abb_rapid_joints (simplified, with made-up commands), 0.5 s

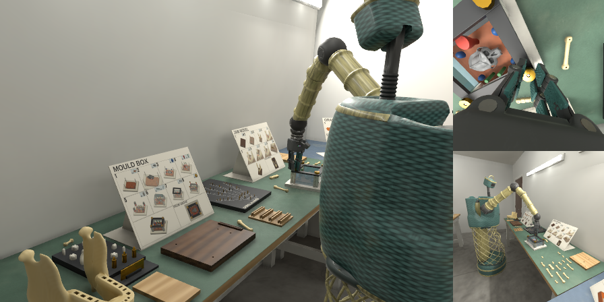R joints 130 7 -20 91 17 -40 166, 780 -467 967, 0 0 -100, 30 95 0, 20. Torso joints 688. Base. Camera -544 1039 1487, 76 -61 -22, -61 -79 4
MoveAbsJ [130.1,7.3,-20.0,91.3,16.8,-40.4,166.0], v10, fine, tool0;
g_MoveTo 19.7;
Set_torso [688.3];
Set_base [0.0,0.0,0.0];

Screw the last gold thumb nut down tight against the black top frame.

MoveAbsJ [130.0,7.0,-20.1,91.5,17.1,-40.4,166.4], v10, fine, tool0;
g_MoveTo 30.9;
Set_base [-0.1,0.0,0.0];
